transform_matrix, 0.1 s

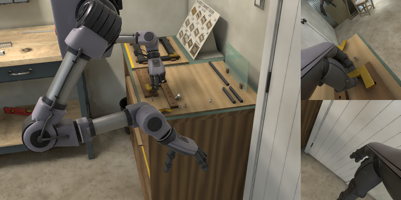R 257 -319 93, -1 -10 -100, 100 5 -2, 96, tips 15 -12 123, 26 105 124, 5 106 125, -16 106 122, -40 102 103. L 274 314 54, 0 0 -100, -1 100 0, 14, tips 15 -32 124, 22 -61 126, 5 -61 125, -12 -42 57, -28 -39 52. Base. Camera 31 -1135 843, 13 85 -51, 98 -18 -4
right matrix: -0.049 0.999 -0.011 0.257 0.994 0.047 -0.098 -0.319 -0.097 -0.016 -0.995 0.093; gripper: 0.096; thumb: 0.015 -0.012 0.123; index: 0.026 0.105 0.124; middle: 0.005 0.106 0.125; ring: -0.016 0.106 0.122; little: -0.040 0.102 0.103
left matrix: -1.000 -0.009 -0.001 0.274 -0.009 1.000 0.003 0.314 0.001 0.003 -1.000 0.054; gripper: 0.014; thumb: 0.015 -0.032 0.124; index: 0.022 -0.061 0.126; middle: 0.005 -0.061 0.125; ring: -0.012 -0.042 0.057; little: -0.028 -0.039 0.052
base: 0.000 0.000 0.000

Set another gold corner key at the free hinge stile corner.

right matrix: -0.048 0.999 -0.011 0.257 0.994 0.047 -0.097 -0.318 -0.096 -0.016 -0.995 0.093
left matrix: -1.000 -0.009 -0.001 0.274 -0.009 1.000 0.003 0.315 0.001 0.003 -1.000 0.088; gripper: 0.000; thumb: 0.017 -0.055 0.115; index: 0.021 -0.048 0.121; middle: 0.005 -0.051 0.121; ring: -0.012 -0.042 0.058; little: -0.027 -0.040 0.052
